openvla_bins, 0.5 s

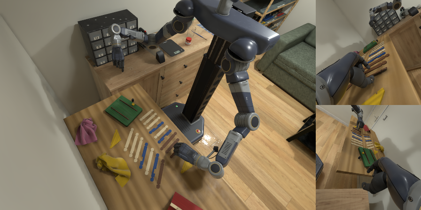R -242 -251 1097, -4 69 72, 24 71 -67, 21, tips 15 22 124, 15 72 126, 6 43 74, -10 40 66, -21 39 60. L 112 251 914, -44 21 87, 65 74 15, 13, tips 15 -27 124, 15 -67 125, 7 -44 74, -10 -40 66, -21 -39 59. Base. Camera 904, 8 -57 -82

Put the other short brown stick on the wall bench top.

128 128 128 128 128 128 55 128 128 128 128 128 128 128 128 128 128 128 128 128 128 128 138 122 111 128 128 128 43 128 125 128 128 128 128 128 128 128 128 128 128 128 128 128 128 128 128
